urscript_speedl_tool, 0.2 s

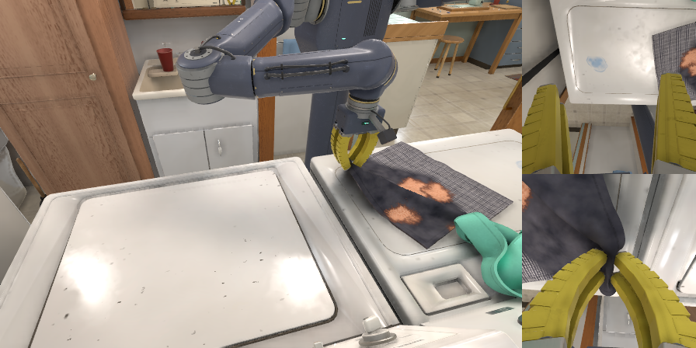R 216 426 560, 0 100 0, -97 0 -23, 6. L 743 211 553, 0 100 0, -94 0 -35, 110. Camera 497, -1 63 77, 100 1 0

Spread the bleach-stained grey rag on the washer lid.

speedl(in_tool([0.030, 0.259, -0.004, 0.00, 0.00, 0.00]), a=5) # right
rq_move(240) # right
speedl(in_tool([0.000, 0.000, 0.000, 0.00, 0.00, 0.00]), a=5) # left
rq_move(0) # left
